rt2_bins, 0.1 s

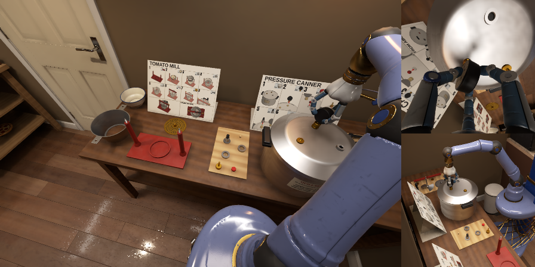R 543 -181 301, 0 0 -100, -52 86 0, 35, tips 0 -19 146, 23 15 145, -25 17 146. Base. Camera 14 168 735, 62 14 -78, 22 -98 0

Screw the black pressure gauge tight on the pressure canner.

0 128 128 128 128 128 110 220 128 128 128 128 128 128 128 128 128 128 128 128
